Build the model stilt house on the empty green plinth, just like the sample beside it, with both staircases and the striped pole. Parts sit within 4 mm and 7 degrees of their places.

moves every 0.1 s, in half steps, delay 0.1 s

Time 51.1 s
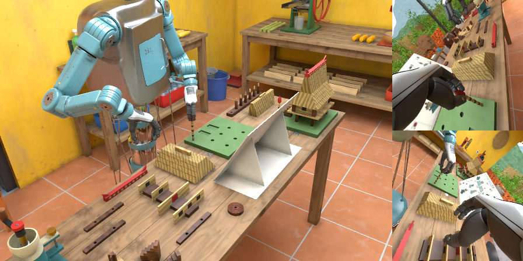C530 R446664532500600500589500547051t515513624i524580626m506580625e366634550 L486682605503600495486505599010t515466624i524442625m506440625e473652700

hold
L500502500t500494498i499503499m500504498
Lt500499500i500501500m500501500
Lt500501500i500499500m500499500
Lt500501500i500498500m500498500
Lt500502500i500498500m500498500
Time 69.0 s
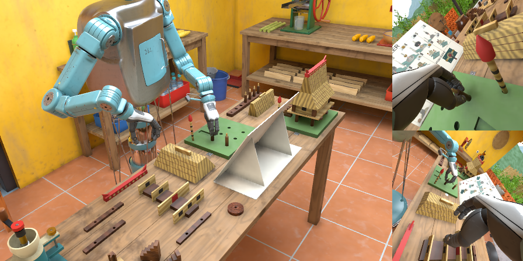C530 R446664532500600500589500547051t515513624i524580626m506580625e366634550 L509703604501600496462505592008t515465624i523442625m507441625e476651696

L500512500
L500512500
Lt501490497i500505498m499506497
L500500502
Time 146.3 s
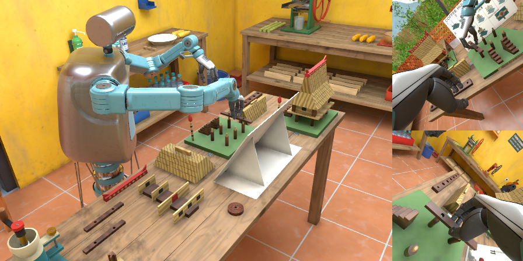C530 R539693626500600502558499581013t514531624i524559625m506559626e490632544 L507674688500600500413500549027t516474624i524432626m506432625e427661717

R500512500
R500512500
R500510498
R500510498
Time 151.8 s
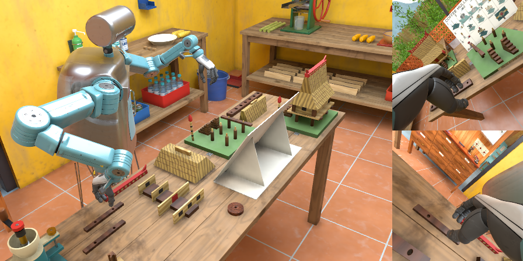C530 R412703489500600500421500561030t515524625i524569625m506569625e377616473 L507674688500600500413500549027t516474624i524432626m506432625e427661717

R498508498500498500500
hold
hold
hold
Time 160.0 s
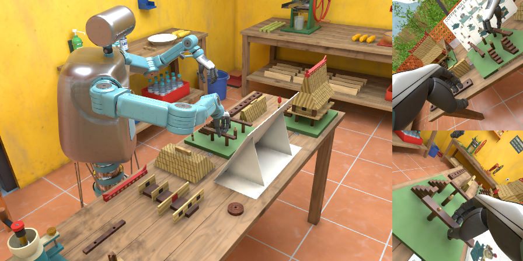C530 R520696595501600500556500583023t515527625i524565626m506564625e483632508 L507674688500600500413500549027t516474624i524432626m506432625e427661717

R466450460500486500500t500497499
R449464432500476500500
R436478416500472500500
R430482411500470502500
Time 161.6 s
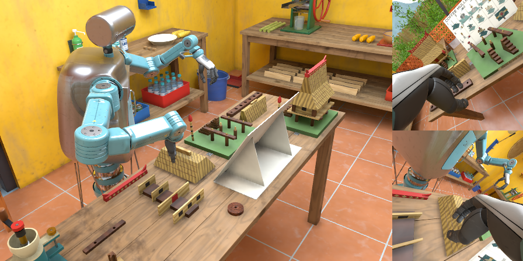C530 R466686528501600500481500598030t515524624i524569626m506569625e417627463 L507674688500600500413500549027t516474624i524432626m506432625e427661717

R432520411500470502500e418502502
R434520411500470502500
R436522412498470502500
R434524413498470502500
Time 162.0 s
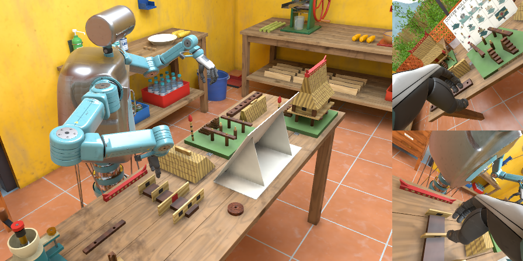C530 R453690510501600501461500592030t515524624i524569626m506569625e401627464 L507674688500600500413500549027t516474624i524432626m506432625e427661717

R432524413497470504500
R428524410498470502500e447494515
R428528410498470502500e449496515
R430530413498472502500
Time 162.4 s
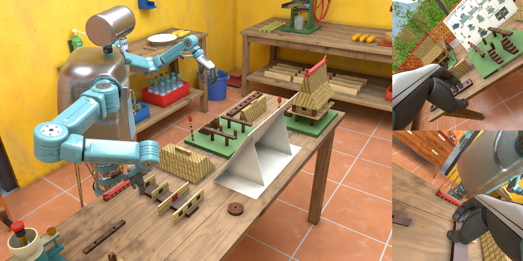C530 R438695492501600501442500582030t515524624i524569626m506569625e389625467 L507674688500600500413500549027t516474624i524432626m506432625e427661717

R434532413498472502500
R434532413498470502500
R438530416498472502500
R444528423498476502500e483496507
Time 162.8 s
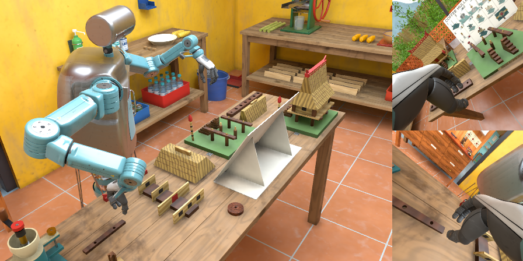C530 R425701474501600501427500569030t515524624i524569626m506569625e384623469 L507674688500600500413500549027t516474624i524432626m506432625e427661717

R458522440498480502500e489500504
R469514458498486502500
R483508479
hold
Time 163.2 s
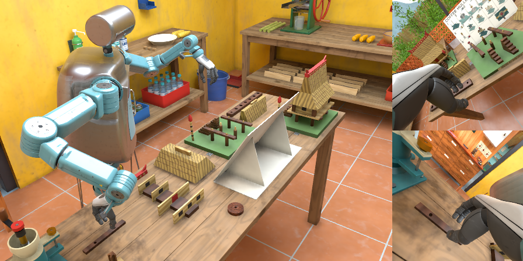C530 R418705465500600500421500561030t515524624i524569626m506569625e382623470 L507674688500600500413500549027t516474624i524432626m506432625e427661717

hold
hold
R498524500
R498546502t500503500i500497500m500497500
R498550500t500505500i500494500m500495500
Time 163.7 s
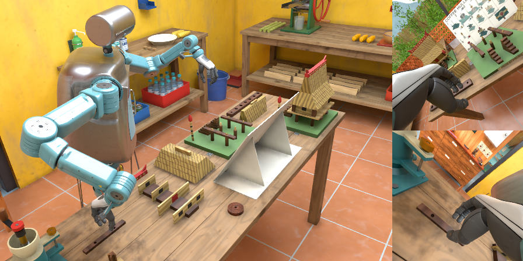C530 R418708465500600500421500561030t515524624i524569626m506569625e384624469 L507674688500600500413500549027t516474624i524432626m506432625e427661717

R498538500t500505500m500495500
R498522500t500504500i500494500m500495500
Rt500504500i500494500m500495500
Rt500504500i500494500m500495500
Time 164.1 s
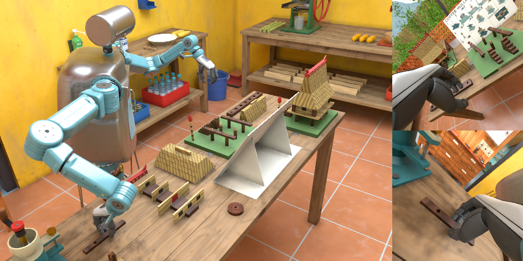C530 R417714466500600500421500561019t515529624i524563626m506563625e386625468 L507674688500600500413500549027t516474624i524432626m506432625e427661717

Rt500504500i500493500m500495500
Rt500499500i500492499m500500499
Rt500504499i500496499m500498499
Rt501510497i499495497m500496498
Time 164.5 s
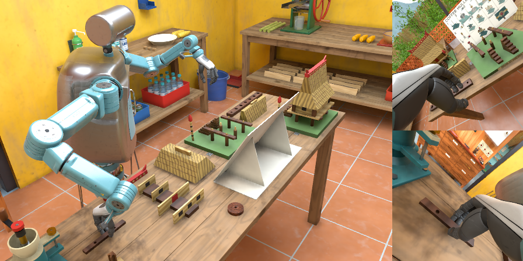C530 R417714466499600500421499561016t515529625i524559627m506560625e386625468 L507674688500600500413500549027t516474624i524432626m506432625e427661717

Rt501516496i498494497m500494498
Ri498493497
R504490501m499493497e493500503
R505462505t502513496e480494509
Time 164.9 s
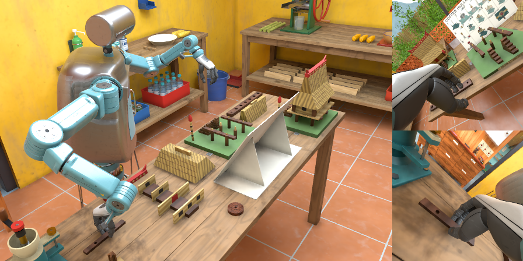C530 R417714465500600500421500561013t515531624i524559626m507560625e385625469 L507674688500600500413500549027t516474624i524432626m506432625e427661717

R517434517500506500500e480488509
R538422535500512500500e495488503
R560434553500520500500e515496495
R574458566502524500500e531506487
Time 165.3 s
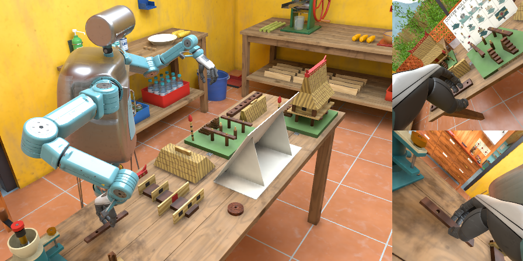C530 R423701470500600499424501565013t515531624i524559626m506559625e384623469 L507674688500600500413500549027t516474624i524432626m506432625e427661717

R581472571502526500500e542514483
R583476573500528500500
R582474577500528500500
R583474580502528500500
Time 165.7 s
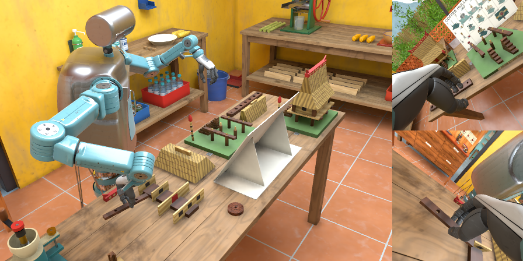C530 R439695485500600499438501578013t515531624i524559626m506559625e394625466 L507674688500600500413500549027t516474624i524432626m506432625e427661717

R581476579502528498500
R581480581502528498500
R579480581502528498500
R580480579500528500500
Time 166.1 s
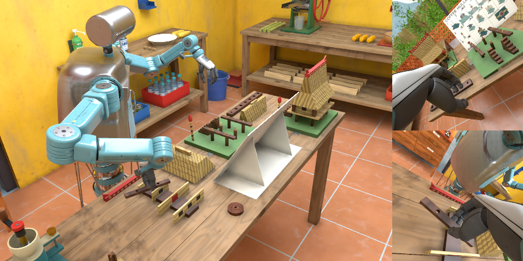C530 R456690502500600499454500589013t515531624i524559626m506559625e408626463 L507674688500600501413500549027t516474624i524432626m506432625e427661717

R580480579500528500500
R579482581502528498500
R577484585502528498500
R575486590500530498500
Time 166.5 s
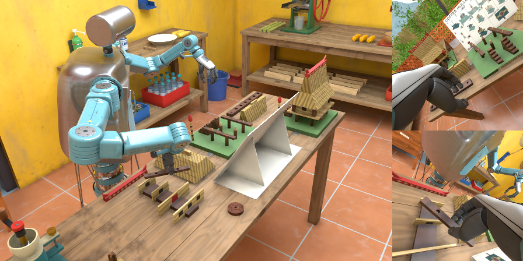C530 R473686518499600500473500596013t515531624i524559626m506559625e424626464 L507674688500600501413500549027t516474624i524432626m506432625e427661717

R573488592500530498500
R571488594502528498500
R569490591502528498500
R567490593500530498500e582492533
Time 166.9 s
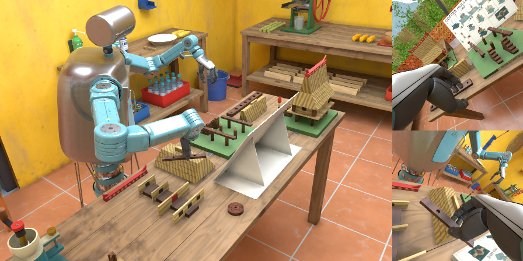C530 R487684537499600500493500600013t515531624i524559626m506559625e442627468 L507674688500600501413500549027t516474624i524432626m506432625e427661717

R565494595500530498500e584486541
R564498597500528498500e585490549
R564502599500528498500e585494558
R562502600500530498500
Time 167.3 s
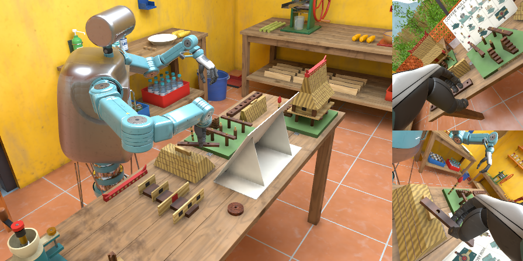C530 R501683557499600499513501599013t515531624i524559626m506559625e460625478 L507674688500600501413500549027t516474624i524432626m506432625e427661717

R558504599500530498500
R553506601502528498500
R553508601503528496500
R555506601501528496500
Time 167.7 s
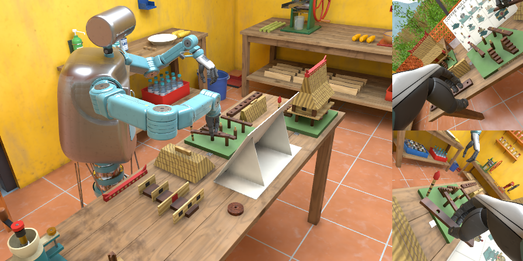C530 R512684577499600500533501594013t515531624i524559626m506559625e475624494 L507674688500600501413500549027t516474624i524432626m506432625e428661717

R555506601500528498500e556490595
R557506603500528498500
R554510597500528498500
R550520586500526498500
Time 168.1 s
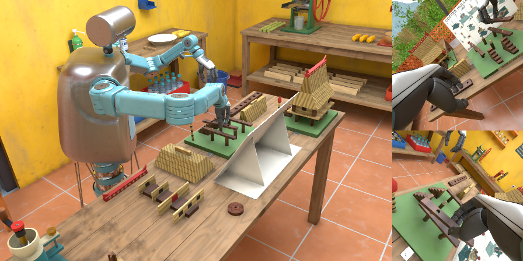C530 R524685598499600500551501586013t515531624i524559626m506559625e486623514 L507674688500600501413500549027t516474624i524432626m506432625e427661717

R538530561500518498500
R521538532500510498500
R508532510
R504516501
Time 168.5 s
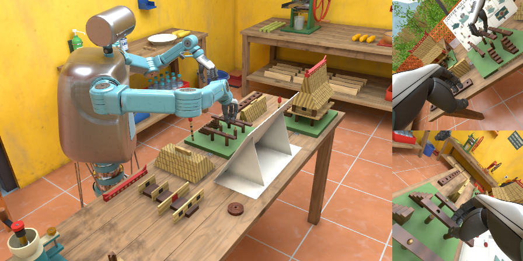C530 R530691609499600500560501580013t515531624i524559626m506559625e489627524 L507674688500600500413500549027t516474624i524432626m506432625e427661717

R502504500
R500502500500500498500t500513496i499493498
hold
hold
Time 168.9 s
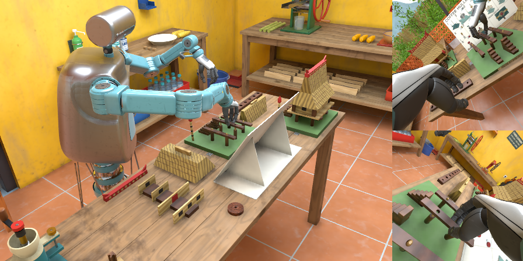C530 R530692609500600500561500580013t515531624i524559626m506559625e489628524 L507674688500600500413500549027t516474624i524432626m506432625e427661717

hold
R500498502500500498500
R501500504
R501504504500500498500
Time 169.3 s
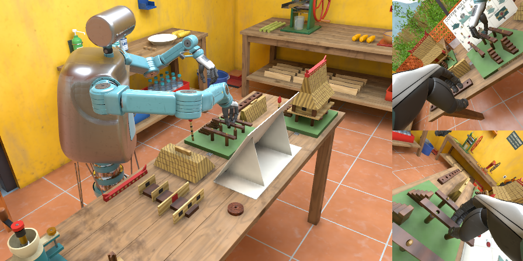C530 R530692609501600500561499580013t515531624i524559626m506559625e489628524 L507674688500600500413500549027t516474624i524432626m506432625e427661717

R502510502
R500512500
R500510498
R500510498
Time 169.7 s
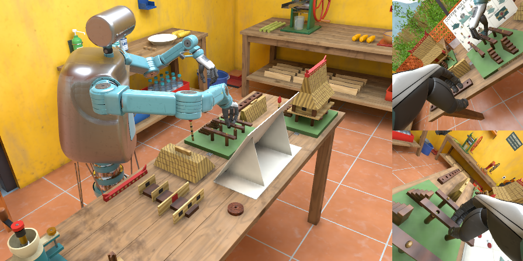C530 R531694610501600500561499580013t515531624i524559626m506559625e489629525 L507674688500600500413500549027t516474624i524432626m506432625e427661717

R500510498e500498502
R500512500
R500510502
R498512500
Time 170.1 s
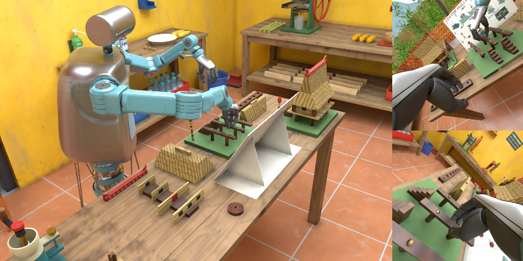C530 R531696609501600500561499580013t515531624i524559626m506559625e489629525 L507674688500600500413500549027t516474624i524432626m506432625e427661717

R500512498
hold
hold
hold
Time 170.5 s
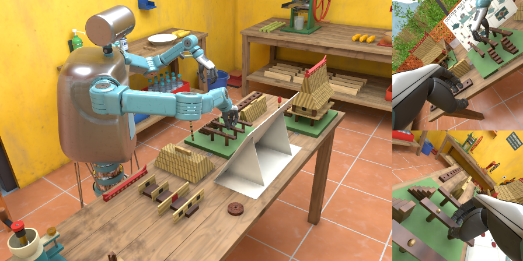C530 R531698609502600500561499580014t515530624i524559626m506559625e488630525 L507674688500600500413500549027t516474624i524432626m506432625e427661717

Rt501507498i500497499m500496498
R498504500t500501500i500501500m500500501
Rt500499500m500501500
Rt500499500i500502500m500502500
Rt500498500i500502500m500502500
R500496498t500498500i500503500m500503500
R497472491t500494500i500508500m500507500
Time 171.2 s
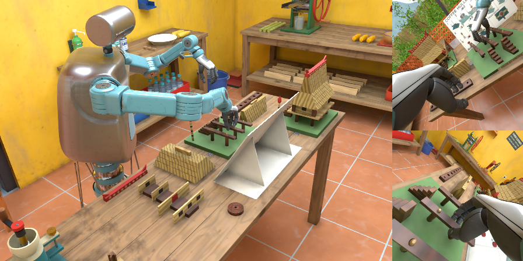C530 R530698609501600500561499580018t515528624i524562626m506562625e488630525 L507674688500600500413500549027t516474624i524432626m506432625e427661717

R496448479500504500500t500499500i500503500m500503500
R485454447500512500500t501495500i500507500m500507500
R475474412500520500500t501494500i500507500m500507500e476476417
R466488393500526500500m500507500e466482405
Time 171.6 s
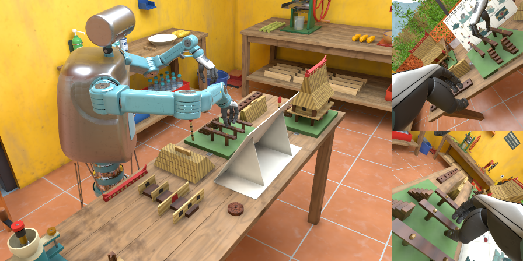C530 R528690602502600500565499576030t515524624i524569626m506569625e486625514 L507674688500600500413500549027t516474624i524432626m506432625e427661717

R463490390500526502500t500497500
R463490388500526502500
R463492386500526502500
R463492386500526502500
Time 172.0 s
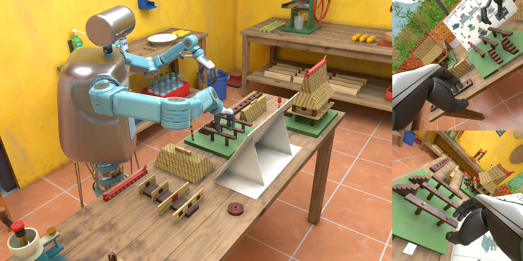C530 R521688578502600500578499562039t515520624i524574626m506574625e475624493 L507674688500600500413500549027t516474624i524432626m506432625e427661717

R465492388498526502500
R466492393498526502500e423496428
R468494393500524502500
R466496393500524502500
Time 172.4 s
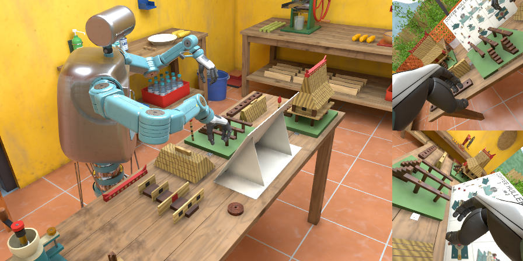C530 R513686556501600500588499547039t515520624i524574626m506574625e458624477 L507674688500600500413500549027t516474624i524432626m506432625e427661717

R463500390500526502500
R459500389500526500500
R456502391498526500500
R454502392498526502500
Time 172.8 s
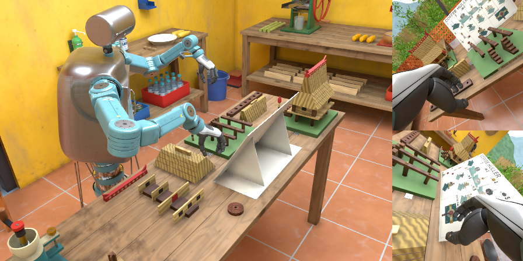C530 R505686532501600500595499530039t515520624i524574626m506574625e435627466 L507674688500600500413500549027t516474624i524432626m506432625e427661717

R452502394500526502500e379514481
R452504394500526502500e380518487
R452504394500526500500e380516499
R452506392500526500500e389508509
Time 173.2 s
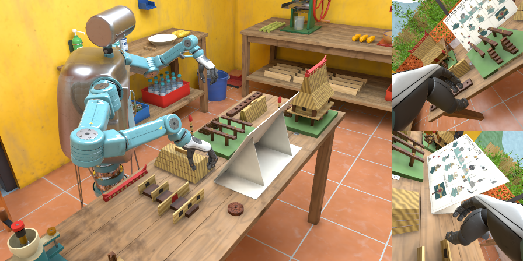C530 R495686510501600500599499511039t515520624i524574626m506574625e409630463 L507674688500600500413500549027t516474624i524432626m506432625e427661717

R450506392500526502500e398508517
R449508396500526502500
R449508400500526500500
R447510399498526500500e422498527
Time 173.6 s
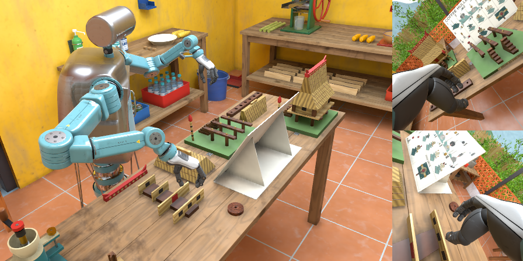C530 R484688488500600500600500492039t515520624i524574626m506574625e389630468 L507674688500600500413500549027t516474624i524432626m506432625e428661717

R445512399498526502500e434498527
R445516399500526502500e443496526
R445518397500526500500e451496526
R445516397500524500500e457496523
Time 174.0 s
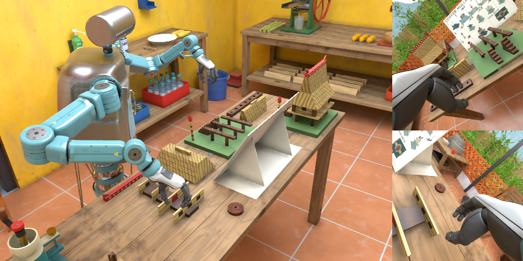C530 R473691467500600500597500474039t515520624i524574626m506574625e376630473 L507674688500600500413500549027t516474624i524432626m506432625e427661717

R443516399500524500500e468496519
R440516400500526500500e473498518
R440514400498526500500e479502515
R440514402498526502500e486504510
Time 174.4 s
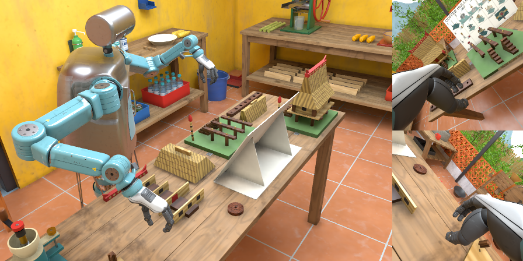C530 R460694446501600500590500457039t515520624i524574626m506574625e370629477 L507674688500600500413500549027t516474624i524432626m506432625e427661717

R440514402500526502500e493504505
R440512402500526500500e498504502
R440512402500526500500e502512500
R441512408500524500500
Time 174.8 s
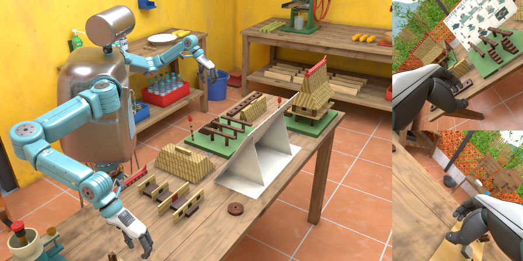C530 R448696425500600500581500441039t515520624i524574626m506574625e370631478 L507674688500600500413500549027t516474624i524432626m506432625e427661717

R445514417498522500500
R458512438498516502500
R473510457498512502500
R488506478
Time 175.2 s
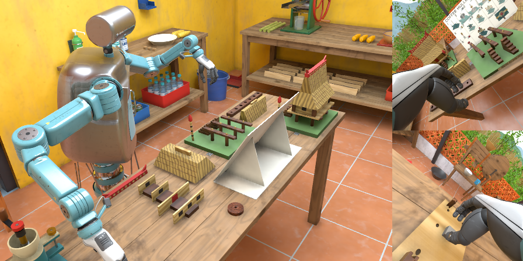C530 R437699410500600501572500430039t515520624i524574626m506574625e372633476 L507674688500600500413500549027t516474624i524432626m506432625e427661717

R495502493500502500500
hold
hold
hold
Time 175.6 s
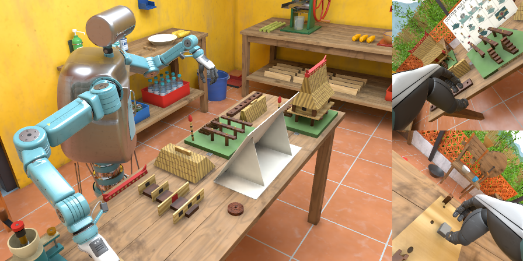C530 R436700408500600500571500429039t515520624i524574626m506574625e372634476 L507674688500600500413500549027t516474624i524432626m506432625e427661717

R500518500
R500538500
R500548500
R498546502t500504500i500496500m500497500
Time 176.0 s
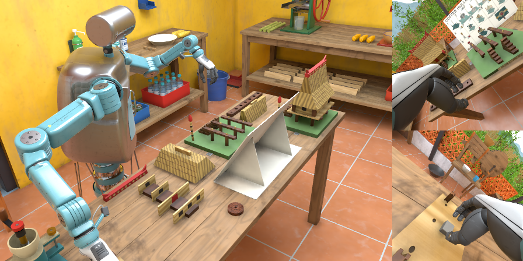C530 R436706408500600501571500429039t515520624i524574626m506574625e373636476 L507674688500600500413500549027t516474624i524432626m506432625e427661717

R498536502t500506500i500493500m500495500
R500526502t500506500m500495500
R500514500t500505500i500493500m500495500
R500506500t500504500i500498500m500495500
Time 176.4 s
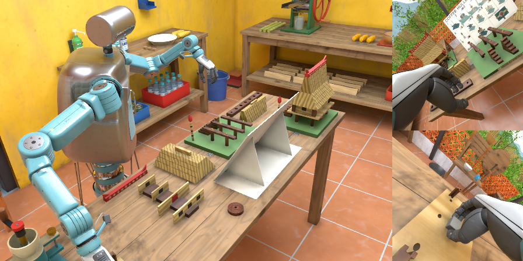C530 R436712408500600500571500429027t515526625i524567626m506568625e374639476 L507674688500600500413500549027t516474624i524432626m506432625e427661717

Rt500504500m500495500
Rt500504499i499495499m500498499
Rt501512496i499490497m500495497
Rt502521493i498486496m500491496
Rt502524492i498486496m500490496
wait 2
R500468500
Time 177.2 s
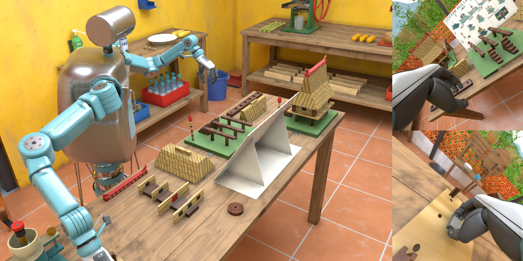C530 R436712408500600500570500429022t515528624i524565626m507566625e374639476 L507674688500600500413500549027t516474624i524432626m506432625e427661717

R502436502
R505406509500498500500
R507392517500494500500
R514390535500492500500e473454516
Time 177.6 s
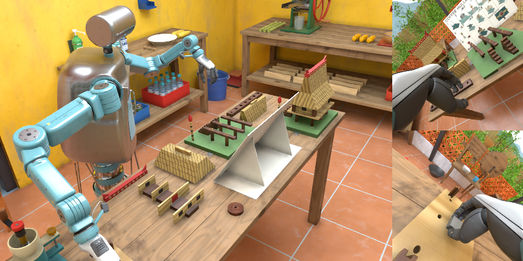C530 R437695410500600500572500430022t515528624i524565626m507566625e371630477 L507674688500600500413500549027t516474624i524432626m506432625e427661717

R521398552500488500500
R527408566500484500500
R532418575500482500500
R538430584502480500500
